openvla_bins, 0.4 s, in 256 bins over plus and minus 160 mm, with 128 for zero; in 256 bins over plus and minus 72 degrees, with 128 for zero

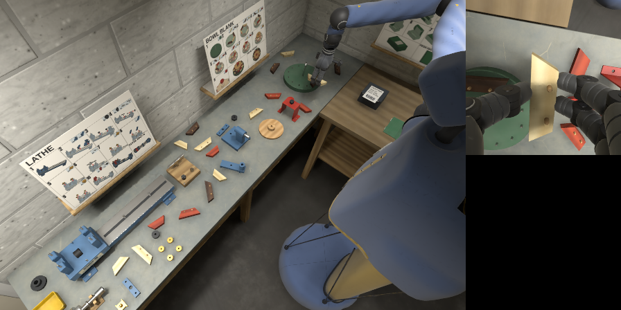R 465 -410 1546, -1 54 84, -57 69 -45, 23, tips 0 -23 175, 15 23 178, -15 23 177. Base. Camera 2106, 0 -54 -84

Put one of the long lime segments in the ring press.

155 72 171 128 141 148 15 128 128 128 128 128 128 128 128 128 128 128 128
